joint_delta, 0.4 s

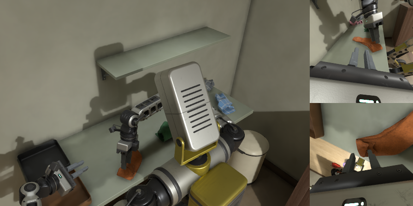R joints 100 7 -89 100 -71 74 63, 312 107 65, -16 27 -95, 47 -82 -31, 38. L joints 79 98 -82 112 164 -64 70, 353 275 141, 20 -94 -28, -91 -8 -40, 17. Torso joints 223. Base. Camera -303 468 917, 61 -52 -60, -65 -76 0

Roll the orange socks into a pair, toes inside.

R560389466446491569555504
